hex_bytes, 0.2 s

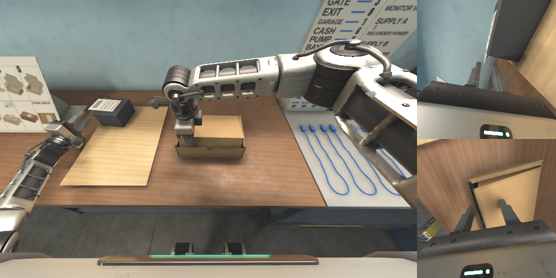R -63 378 314, 1 99 15, 2 -15 99, 57. L -520 412 439, 11 0 99, 0 100 0, 25. Base. Head 0 52. Camera 494, 0 79 62, 100 0 0

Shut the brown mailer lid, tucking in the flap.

7F77E98389328108097B8800800800800800800C57800800800800800
